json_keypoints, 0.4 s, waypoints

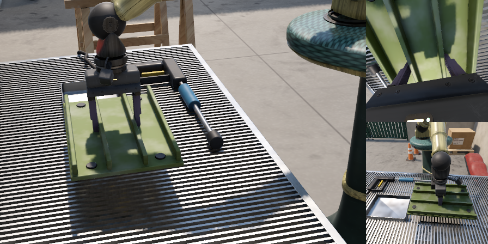R 393 568 103, -6 6 -100, 71 71 0, 80. Camera -298 1403 656, 47 -75 -46, -85 -52 -2
{"arm": {"points": [399.8, 561.3, 222.7, 357.3, 533.0, 103.2, 428.0, 603.5, 103.1]}}

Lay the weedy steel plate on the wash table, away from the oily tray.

{"arm": {"points": [312.0, 633.9, 208.1, 272.9, 609.5, 88.6, 336.1, 673.3, 88.6]}}
